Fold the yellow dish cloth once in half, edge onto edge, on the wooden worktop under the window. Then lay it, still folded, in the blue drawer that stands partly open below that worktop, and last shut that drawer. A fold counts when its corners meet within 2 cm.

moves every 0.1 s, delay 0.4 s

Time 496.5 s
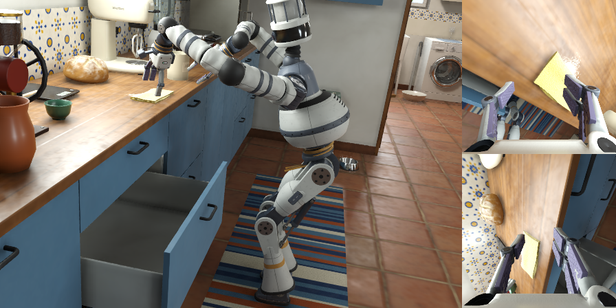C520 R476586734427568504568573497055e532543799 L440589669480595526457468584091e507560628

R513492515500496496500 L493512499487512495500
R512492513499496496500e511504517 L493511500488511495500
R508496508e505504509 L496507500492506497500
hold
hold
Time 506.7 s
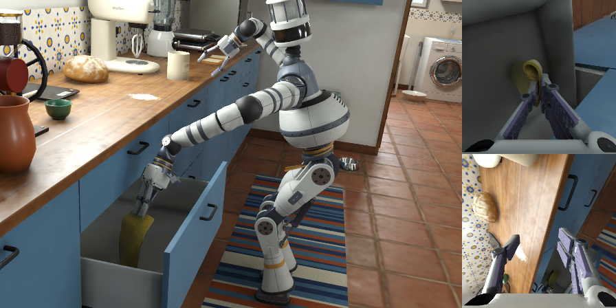C520 R486580745433574496574567504070e540544813 L449668576469581450458441431005e524586605

hold
hold
hold
hold
hold
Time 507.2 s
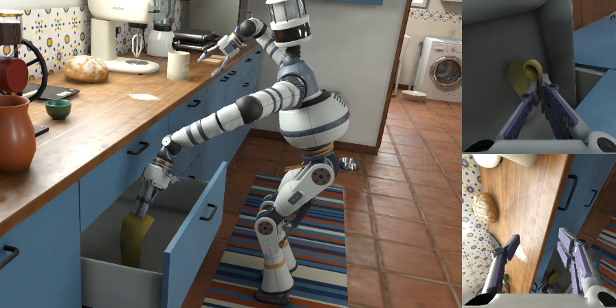C520 R486580745433574496574567504070e540544813 L449668576469581450458441431005e525586605

hold
hold
hold
hold
hold
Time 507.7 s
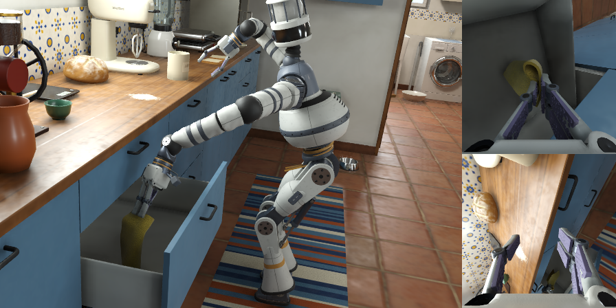C520 R486580745433574496574567504070e540544813 L449668576469581450458441431005e525586605

hold
hold
hold
hold
hold
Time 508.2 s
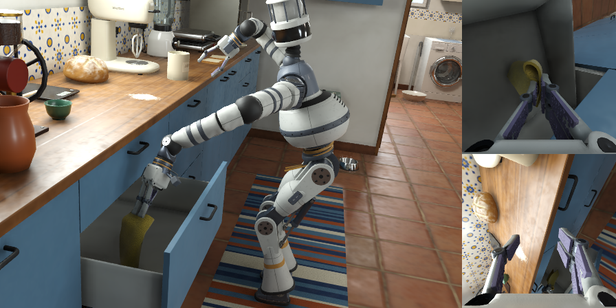C520 R486580745433574496574567504070e540544813 L449668576469581450458441431005e525586605

hold
hold
hold
hold
hold
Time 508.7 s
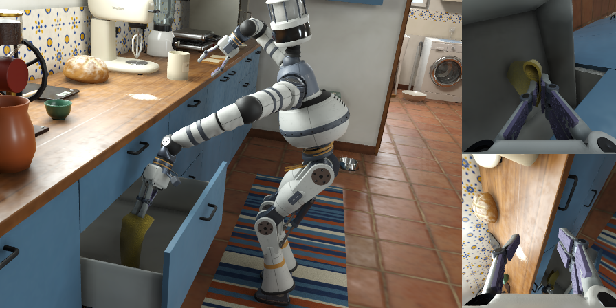C520 R486580745433574496574567504070e540544813 L449668576469581450458441431005e524586605

hold
hold
hold
L505509515
L510518531
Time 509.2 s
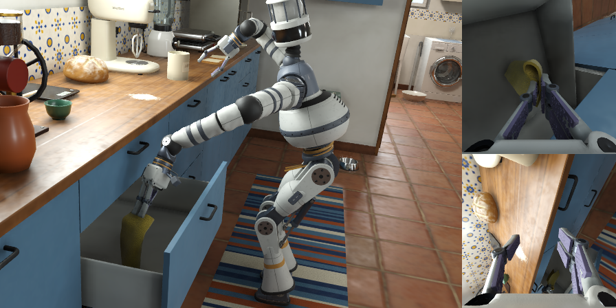C520 R486580745433574496574567504070e540544813 L449668576469581450458441431005e524586605

L512520539
L512518539
L512518540501500499500e491507507
L511520539e490508509
L511522539502500499500e488509511
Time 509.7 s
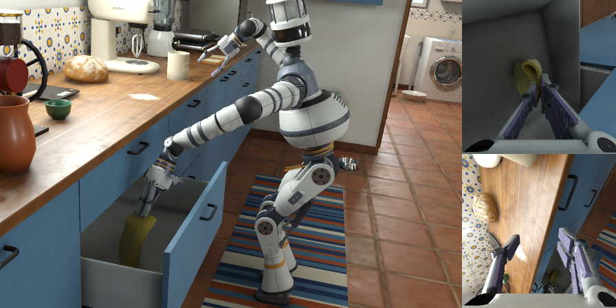C520 R486580745433574496574567504070e540544813 L450671583468581450458441431005e524587606

L511523537
L511525535502500498500
L510527535
L510529533502499499500
L510531531503500499500
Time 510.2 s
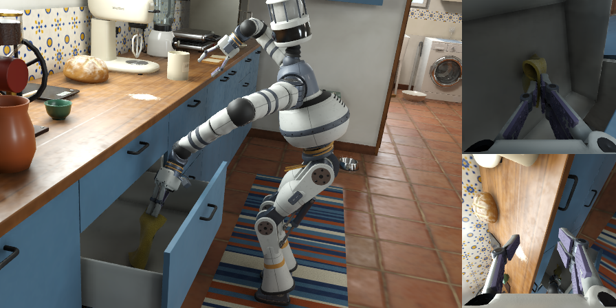C520 R486580745433574496574567504070e540544813 L456683606469581451457442431005e517591611

L509532530503500498500
L509531529503500498500
L508529526503500499500
L507526523503500499500e497519516
L505519517503500499500
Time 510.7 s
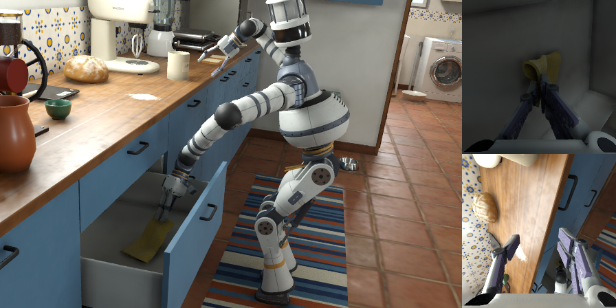C520 R486580745433574496574567504070e540544813 L461699624471584453456445429005e508600623

L503513512502499499500
L502507507502494499500
L503503502502488499500
L503501499502484499500
L503500499501483500500
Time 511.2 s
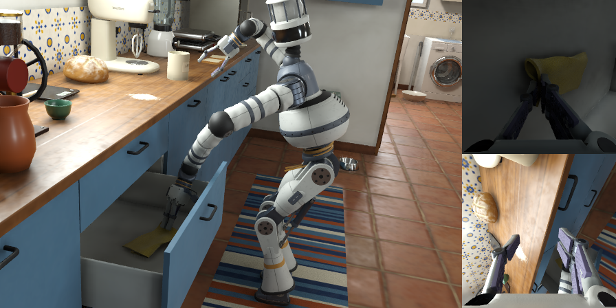C520 R486580745433574496574567504070e540544813 L464713636473586456455449427005e505609632

L503500499501484500500
L503500499501484500500
L503500499501483500500
L503500499501483500500
L503500499501484499500e501506504
